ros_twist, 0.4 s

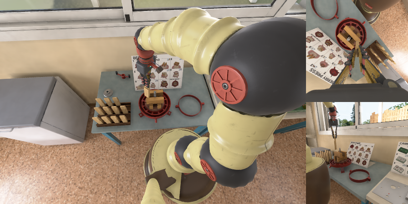R 453 32 1123, 0 1 -100, -51 86 1, 10. Base. Camera 35 167 1706, 44 -18 -88, -38 -93 0

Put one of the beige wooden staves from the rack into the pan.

twist: {linear: {x: -0.078, y: -0.119, z: 0.025}, angular: {x: 0.00, y: -0.01, z: 1.71}}
gripper: {position: 0.000}
cmd_vel: {linear: {x: 0.000, y: 0.000}, angular: {z: 0.000}}
